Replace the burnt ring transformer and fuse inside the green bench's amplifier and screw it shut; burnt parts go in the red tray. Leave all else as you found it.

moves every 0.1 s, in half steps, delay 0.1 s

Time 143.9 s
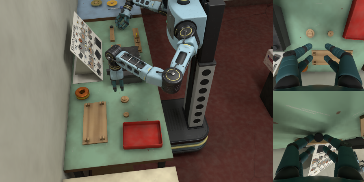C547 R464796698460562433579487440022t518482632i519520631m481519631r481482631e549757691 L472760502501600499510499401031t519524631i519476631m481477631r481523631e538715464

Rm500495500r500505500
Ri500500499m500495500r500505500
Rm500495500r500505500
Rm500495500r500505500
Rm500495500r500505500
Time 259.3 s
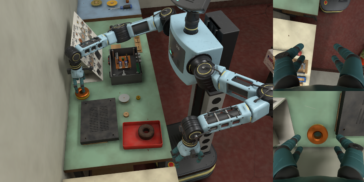C547 R415779526499600499513499401091t519447631i519553631m481553631r481446631e477725572 L549758391501600501597499524076t519546631i519454631m481454631r481546632e621691414

hold
hold
R498528502500502498500
R498558502501502496500
R498580502
R501582504
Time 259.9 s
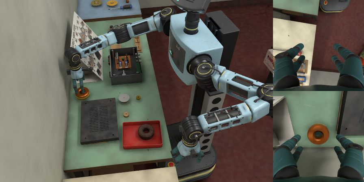C547 R414782527499600499511499401091t519447631i519553631m481553631r481446631e477725570 L549758391501600501597499524076t519546631i519454631m481454631r481546632e621691414

R501570504
R501554504
R501534504
hold
hold
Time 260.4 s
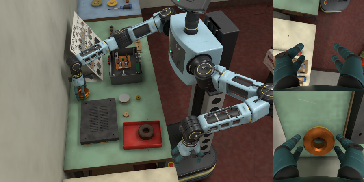C547 R414795527501600500511500401091t519447631i519553631m481553631r481446631e479728564 L549758391501600501597499524076t519546631i519454631m481454631r481546632e621691414

hold
hold
Rt500506500i500495500m500496500r500504500
hold
Rm500496500r500504500
Rt500505500i500495500m500496500r500504500
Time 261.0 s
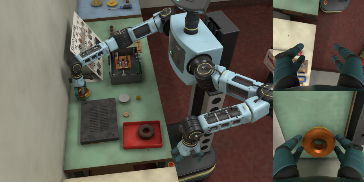C547 R414796527500600500511500401086t519449631i519552631m481552631r481448631e479728564 L549758391501600501597499524076t519546631i519454631m481454631r481546632e621691414

Rt500506500i500495500m500496500r500504500
Ri500495500m500496500r500504500
Rt500501500i500495500m500496500r500504500
Ri500501500m500496500r500504500
Ri500501500m500496500r500504500
